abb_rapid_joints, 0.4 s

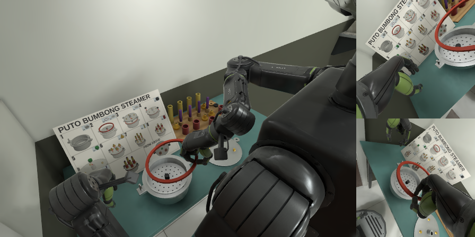R joints 84 0 -93 127 46 -96 97, 282 116 992, 0 0 -100, 88 48 0, 0, tips 18 34 107, 19 53 108, 7 46 63, -10 43 56, -22 42 51. L joints 6 28 31 127 52 -108 -19, 372 369 969, 0 -1 -100, -93 36 0, 36, tips 15 -21 124, 24 -72 125, 7 -72 125, -10 -40 66, -21 -39 60. Torso joints 460. Base. Camera 15 373 1470, 63 -48 -62, -64 -77 -6
T_ROB_R: MoveAbsJ [84.4,-0.2,-93.3,127.4,46.4,-95.9,96.8], vmax, fine, tool0;
T_ROB_R: g_MoveTo 0.0;
T_ROB_R: Set_thumb [17.8,34.2,106.6];
T_ROB_R: Set_index [19.0,52.7,107.8];
T_ROB_R: Set_middle [6.5,45.6,62.5];
T_ROB_R: Set_ring [-10.3,42.6,56.0];
T_ROB_R: Set_little [-22.1,41.9,50.7];
T_ROB_L: MoveAbsJ [6.4,27.5,31.4,126.7,51.9,-108.5,-18.7], vmax, fine, tool0;
T_ROB_L: g_MoveTo 35.9;
T_ROB_L: Set_thumb [14.8,-21.3,124.0];
T_ROB_L: Set_index [24.0,-72.3,124.7];
T_ROB_L: Set_middle [6.7,-72.0,125.0];
T_ROB_L: Set_ring [-9.7,-40.5,66.1];
T_ROB_L: Set_little [-20.9,-38.8,60.0];
Set_torso [460.4];
Set_base [0.0,0.0,0.0];

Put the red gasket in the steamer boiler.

T_ROB_R: MoveAbsJ [84.4,0.1,-93.3,128.0,46.2,-96.0,97.0], vmax, fine, tool0;
T_ROB_R: Set_thumb [18.6,38.9,104.8];
T_ROB_R: Set_index [21.0,44.3,101.4];
T_ROB_R: Set_ring [-10.6,42.1,55.8];
T_ROB_R: Set_little [-21.7,41.9,50.6];
T_ROB_L: MoveAbsJ [6.5,27.4,31.2,127.1,51.7,-108.7,-18.3], vmax, fine, tool0;
T_ROB_L: g_MoveTo 35.6;
T_ROB_L: Set_thumb [15.0,-20.9,123.9];
T_ROB_L: Set_ring [-9.7,-40.5,66.2];
T_ROB_L: Set_little [-20.7,-38.8,60.0];
Set_base [13.4,17.6,1.5];
